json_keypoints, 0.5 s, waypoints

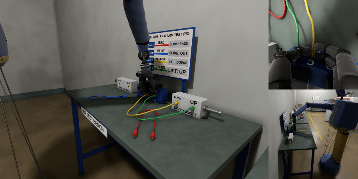R 871 -320 49, 1 -17 -98, -3 98 -17, 5, tips 0 -16 159, 15 11 161, -15 13 161. Base. Camera 201 -1026 336, 60 76 -25, 79 -62 0
{"arm": {"points": [870.0, -299.3, 166.9, 871.3, -332.5, 50.9, 870.7, -307.7, 46.5], "thumb": [0.0, -15.6, 158.6], "index": [15.2, 10.9, 161.1], "middle": [-15.2, 13.3, 161.2]}, "base": [0.0, 0.0, 0.000]}

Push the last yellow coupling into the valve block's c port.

{"arm": {"points": [867.7, -285.6, 156.5, 869.4, -340.7, 47.8, 867.7, -300.2, 35.5], "thumb": [0.0, -22.1, 158.8], "index": [15.2, 20.9, 160.1], "middle": [-15.2, 22.8, 160.2]}, "base": [0.3, 0.0, 0.000]}
